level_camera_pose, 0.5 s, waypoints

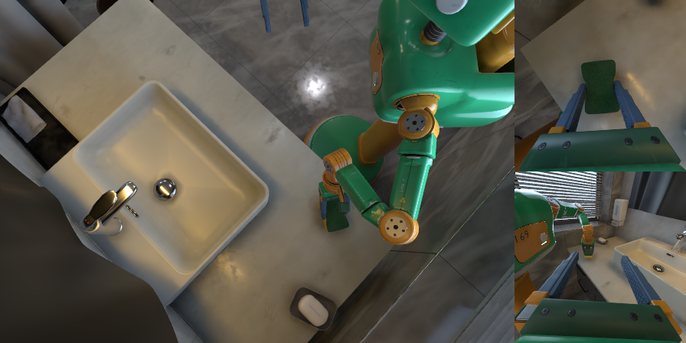R 62 804 511, 15 18 -97, -99 2 -15, 80. L 208 1068 83, 12 88 -46, -97 0 -24, 51. Camera 1109, -1 98 19, 100 1 0
R516701378515518403401502485080 L552767271512588454403500476051

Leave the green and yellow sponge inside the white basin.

R515701378515518403401502485080 L552765271512588454403501476050
